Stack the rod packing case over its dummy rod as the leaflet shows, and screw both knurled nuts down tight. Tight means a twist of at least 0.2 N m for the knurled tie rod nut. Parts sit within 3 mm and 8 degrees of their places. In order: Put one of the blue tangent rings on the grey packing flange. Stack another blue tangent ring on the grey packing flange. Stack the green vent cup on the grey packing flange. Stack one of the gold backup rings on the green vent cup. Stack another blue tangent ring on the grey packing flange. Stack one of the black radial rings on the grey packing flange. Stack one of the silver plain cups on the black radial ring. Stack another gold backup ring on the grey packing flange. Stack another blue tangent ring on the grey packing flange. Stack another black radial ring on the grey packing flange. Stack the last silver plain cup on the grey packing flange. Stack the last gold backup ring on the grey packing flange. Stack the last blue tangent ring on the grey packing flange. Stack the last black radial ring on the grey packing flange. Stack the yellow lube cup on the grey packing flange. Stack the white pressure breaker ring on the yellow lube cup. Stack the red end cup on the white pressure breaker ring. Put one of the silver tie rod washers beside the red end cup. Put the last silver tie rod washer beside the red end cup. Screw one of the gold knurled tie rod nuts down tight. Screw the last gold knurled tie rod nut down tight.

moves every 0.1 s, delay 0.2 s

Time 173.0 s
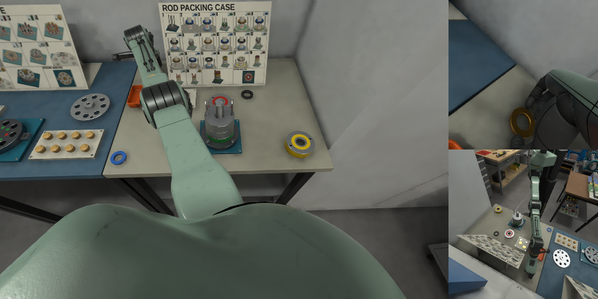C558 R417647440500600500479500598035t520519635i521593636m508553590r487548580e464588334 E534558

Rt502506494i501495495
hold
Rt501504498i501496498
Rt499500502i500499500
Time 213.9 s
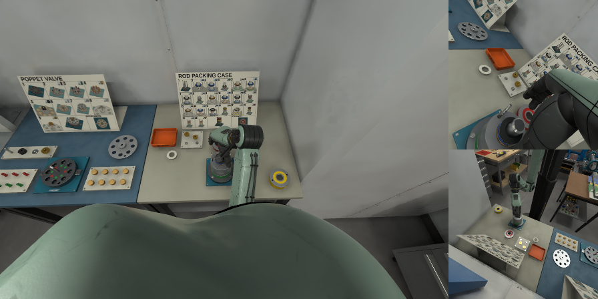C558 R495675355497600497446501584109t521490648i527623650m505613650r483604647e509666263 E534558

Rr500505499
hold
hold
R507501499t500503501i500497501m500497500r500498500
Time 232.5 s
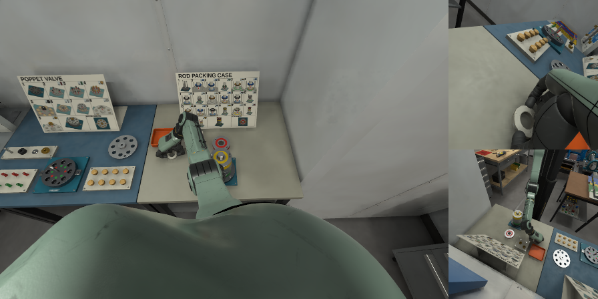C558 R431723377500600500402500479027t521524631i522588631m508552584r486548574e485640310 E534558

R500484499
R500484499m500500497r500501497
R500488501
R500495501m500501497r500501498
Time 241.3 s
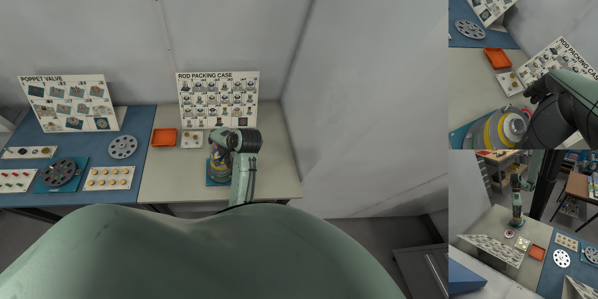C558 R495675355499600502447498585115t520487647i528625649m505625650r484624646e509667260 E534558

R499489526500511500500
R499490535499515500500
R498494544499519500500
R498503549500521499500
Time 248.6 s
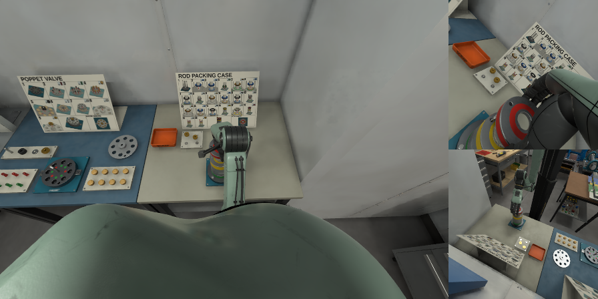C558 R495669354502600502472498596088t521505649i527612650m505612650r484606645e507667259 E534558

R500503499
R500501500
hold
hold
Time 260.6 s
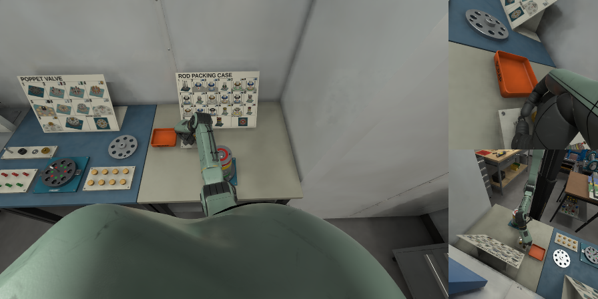C558 R449714396500600500421500561002t522539629i525568631m508553579r487550570e495651297 E534558

R507491492500503500500
R510488490500505500500
R512484488500506500500
R514480485499507500500t501505498i501495498m500500499r500501499
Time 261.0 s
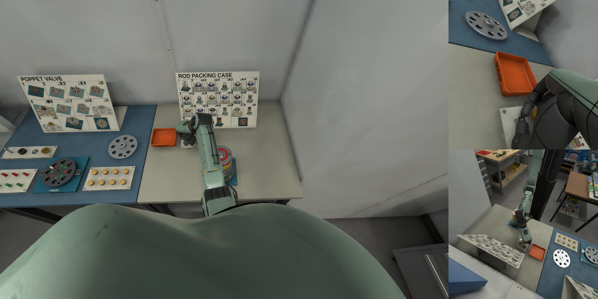C558 R452710393500600501424500565002t522539629i525568631m508553579r487550570e496655293 E534558

R517477482499508500500t501506498i501495497m500500498r500501498
R519475480499509500500i501494497
R519474479499509500500t501507497i501493496m500501498r500500498
R519474479499509500500t501508496
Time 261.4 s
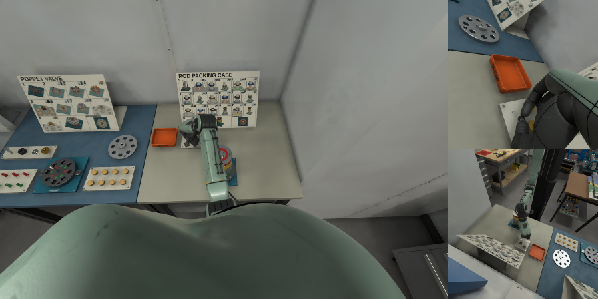C558 R459700385500600500432500574002t522540629i525568631m508553577r487551569e499659283 E534558

R519474479499509499500
R519473480499510499500
R518474480499510500500
R519475480499509500500
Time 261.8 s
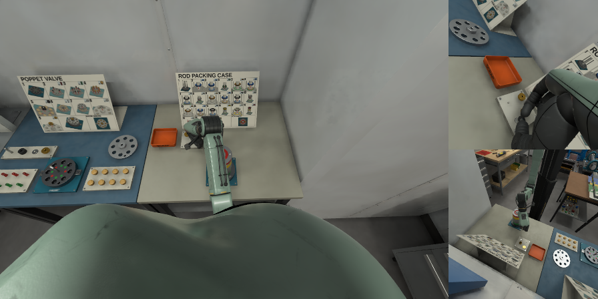C558 R467689376500600500444500583003t522540629i525568631m508554576r487551567e502663274 E534558

R520476479499509499500
R521478479499509499500
R521482478499509500500
R520487478499508500500
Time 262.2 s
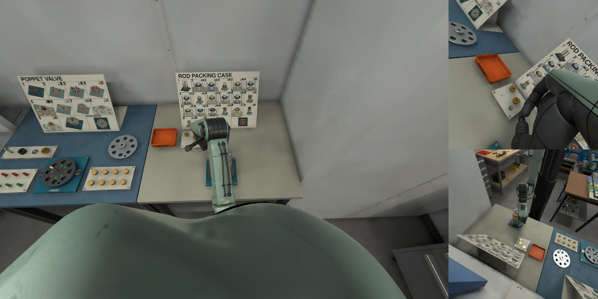C558 R476678367500600501456499590003t522540629i525568631m508554576r487551567e504665268 E534558

R518493480499507499500
R516497483499506499500
R512501487499505500500
R508504492499504500500t501507497i501494497
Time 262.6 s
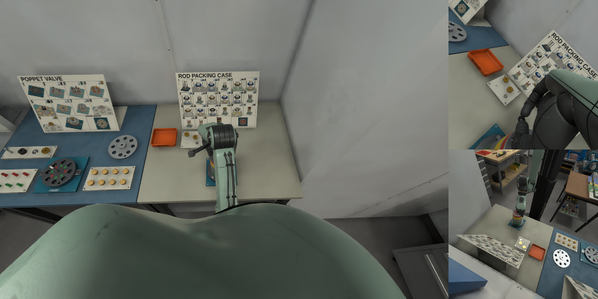C558 R484674358500600500467500594003t522540629i525568631m508554576r487551567e505666261 E534558

R505504496t501506497
R502504498t501504498i501497498
R501502499500500499500m500499501r500500501
Rm500499502r500500502
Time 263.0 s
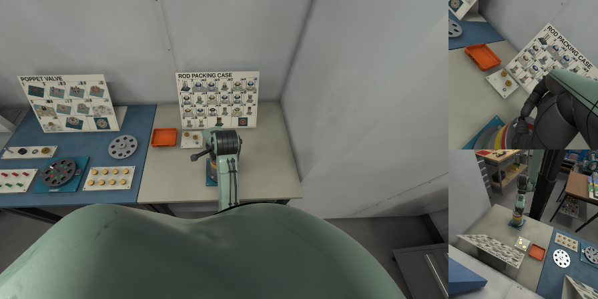C558 R486675356500600500470500595003t523540629i524568631m508554576r487551567e506667258 E534558

R500500500i500496498
hold
R500501500
R500505500
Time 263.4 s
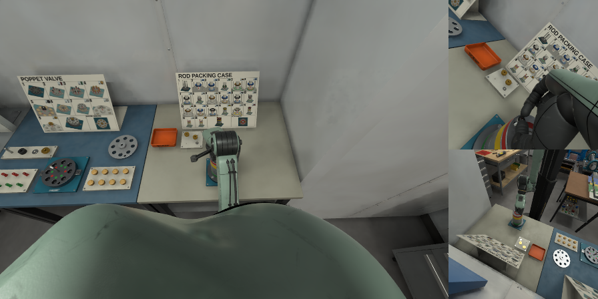C558 R487676355500600500470500595002t523540629i524568631m508553578r487551569e506667257 E534558

R500508499
R500506499
hold
hold
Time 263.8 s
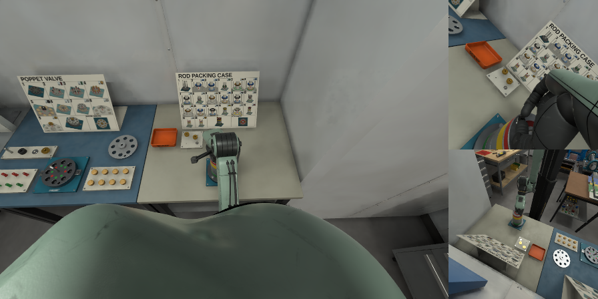C558 R487678355500600500470500595002t523540629i524568631m508553578r487551569e506667256 E534558

hold
R500502500
R500503500
R500504500
R500504500t500503499i501497499m500500501
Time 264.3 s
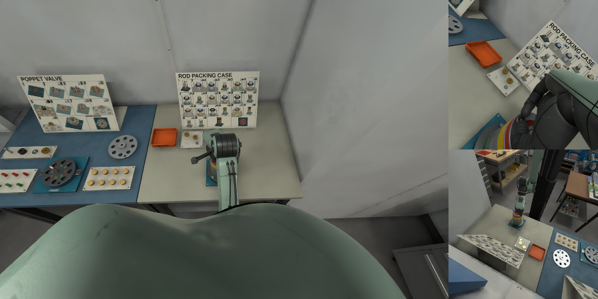C558 R487679355500600500470500595002t523540629i524568631m508553578r487551569e506667255 E534558

R500503500t500501500i500499500m500500501
Rt500499500i500501500m500500499
Rm500500499
Rt500498500i500502500
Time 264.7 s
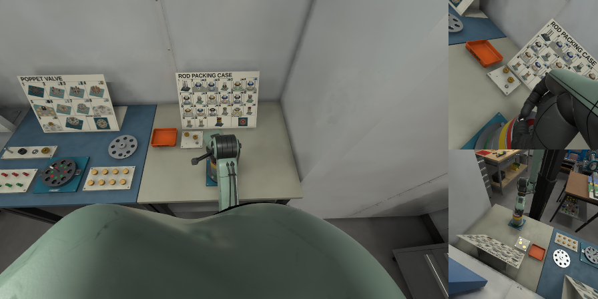C558 R487680355500600500470500595002t523540629i524568631m508553579r487551569e506667255 E534558

Rt500496500i499506500m500499505r500499504
Rt500493501i499509499m500500507r500499506
Rt500491501i499510499m500499508r500498508
Rt500494501i499507500m500500507
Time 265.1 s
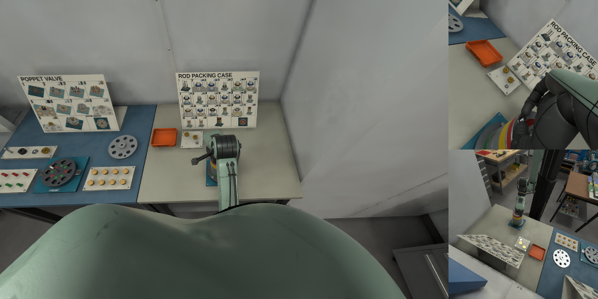C558 R487680355500600500470500595009t523535629i524574631m508552582r487550573e506667254 E534558

Rt499498499r500499504
Rt500501499
R500497500t500501499m500500501
R500494500
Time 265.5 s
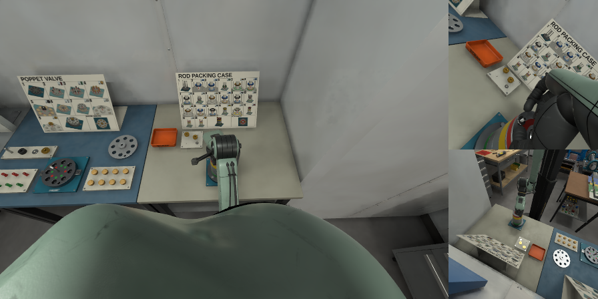C558 R487680355500600500470500595018t522530629i523581631m508552589r487549579e506667254 E534558

R499492501500501500500
R498490503500503500500t500501500i500499500
R494490510500507500500
R489492518500512500500
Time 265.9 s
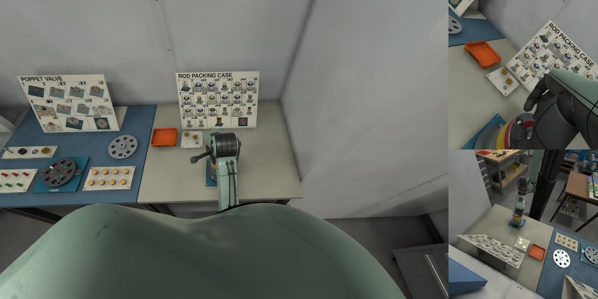C558 R486677356500600500472500596017t522531629i523581631m508552589r487549579e506667257 E534558

R484499526500517500500
R482509532500522500500
R481522534500526500500
R480533534501527500500
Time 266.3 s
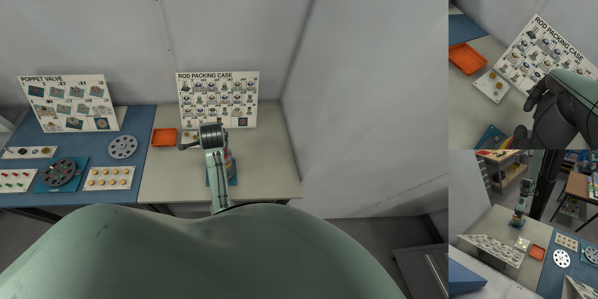C558 R480677367500600499497501600016t522532629i523580631m508552589r487549579e502665266 E534558

R482538531501526500500
R484538528501525499500
R486536525502523499500
R486534523502522500500
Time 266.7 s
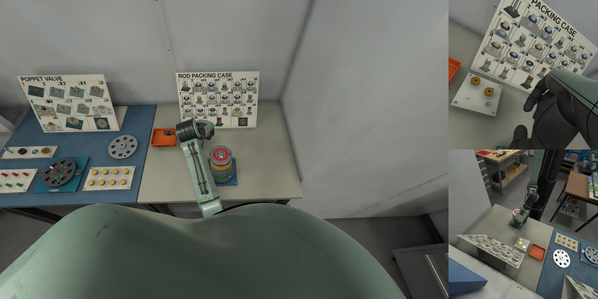C558 R473690379500600499532501595016t522532629i523580631m508552589r487549579e496663273 E534558

R487532522501520500500
R489529520500518500500
R491527519501516500500
R492521515501513500500
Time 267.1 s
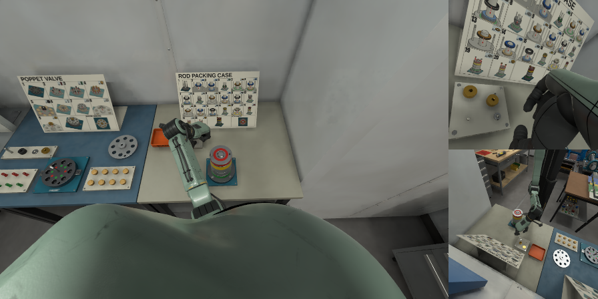C558 R467705389500600499561501580016t522532629i523580631m508552589r487549579e489658283 E534558

R494514509500509500500
R497507504500505500500
hold
hold
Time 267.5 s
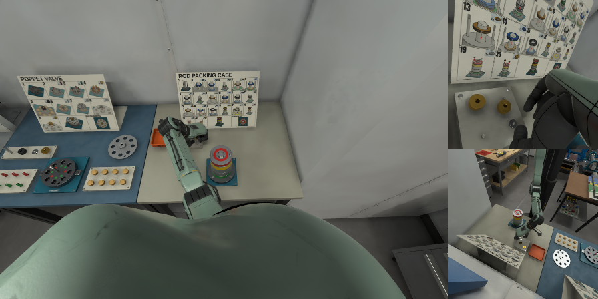C558 R464713394500600499574500567016t522532629i523580631m508552589r487549579e482651294 E534558

hold
R500506500
R500511500
R500512500
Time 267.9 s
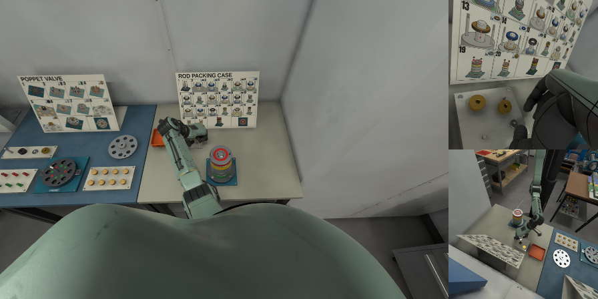C558 R463714395500600500574500567016t522532629i523580631m508552589r487549579e482651294 E534558

R500511499
R500510499
R500508500
R500504500
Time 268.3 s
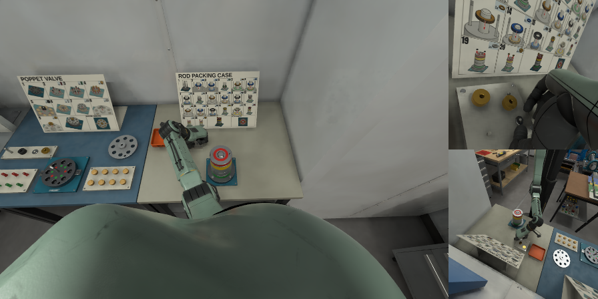C558 R463719394500600499574500567016t522532629i523580631m508552589r487549579e481650295 E534558

hold
Rt500501500i500498500
Rt500504500i501495500
Rt500504500
Rt500504500i501495500
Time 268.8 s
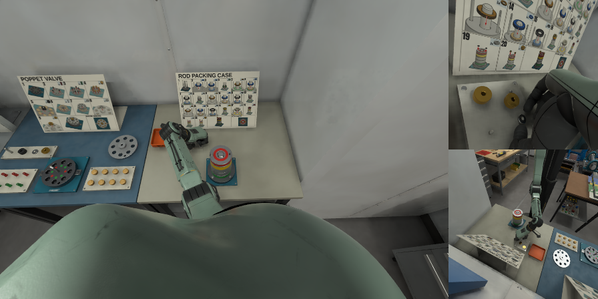C558 R463720394500600500574500567013t523533629i523578631m508552589r487549579e481650295 E534558

Ri501495500
Rt499502500i500495500
Rt500502500i500495500
Rt500503500i500495500
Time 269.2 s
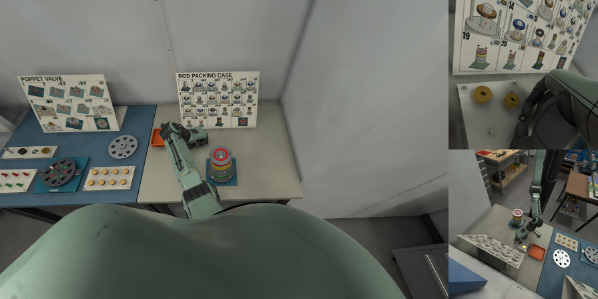C558 R463720394500600500574500567007t523537629i524572631m508552589r487549579e481650295 E534558

Rt500503500i500501500
Rt500504500i500501500
Rt500504500
Rt500504500
Rt500501499i500497499
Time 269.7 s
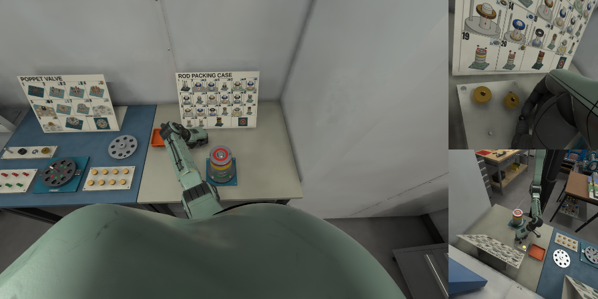C558 R463720394500600499574500567002t522540629i524571631m508552589r487549579e481650295 E534558

Rt501502498i501495498m500500497r500500498
Rm500500496r500500496
R500497500t501503498
R500494500t500504498i500495498m500500496r500500497
